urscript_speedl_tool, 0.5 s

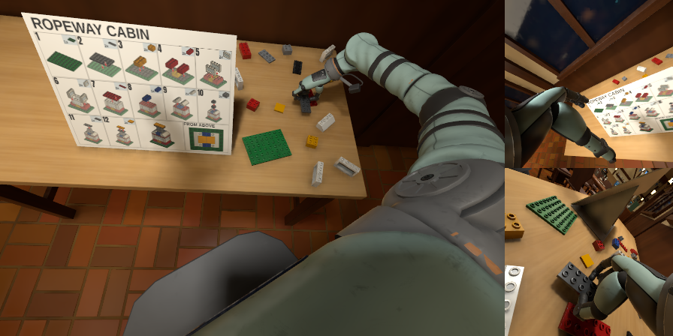R 229 549 505, 0 100 0, -100 0 -3, 17, tips 14 19 91, 14 58 92, 5 38 53. L -188 95 249, 0 100 0, 49 0 -87, 81, tips 13 10 103, 18 -89 104, 3 -90 105. Base. Head -30 55. Camera 1273, 9 91 41, 99 -10 0

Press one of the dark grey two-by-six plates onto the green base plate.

speedl(in_tool([0.066, 0.042, -0.038, 0.01, 0.00, 0.46]), a=5) # right
rq_move(249) # right
set_thumb([0.000, 0.000, 0.000]) # right
set_index([0.000, 0.000, 0.000]) # right
set_middle([0.000, 0.000, 0.000]) # right
speedl(in_tool([0.000, 0.002, -0.001, 0.00, 0.00, 0.00]), a=5) # left
rq_move(0) # left
set_thumb([0.000, 0.000, 0.000]) # left
set_index([0.000, 0.000, 0.000]) # left
set_middle([0.000, 0.000, 0.000]) # left
set_base([0.000, 0.000, 0.000])
set_head([0.00, 0.00])
